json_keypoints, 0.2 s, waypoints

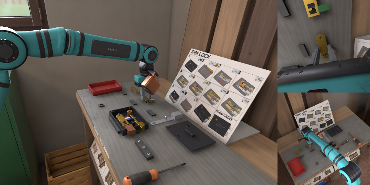R 867 121 40, 0 0 -100, 100 3 0, 26. Camera 464 -708 478, 37 84 -41, 92 -40 0
{"arm": {"points": [867.3, 120.6, 160.0, 844.1, 120.0, 40.0, 890.2, 121.6, 40.0]}}

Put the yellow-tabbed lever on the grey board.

{"arm": {"points": [867.9, 120.2, 158.1, 847.6, 119.8, 38.1, 888.1, 121.2, 38.1]}}
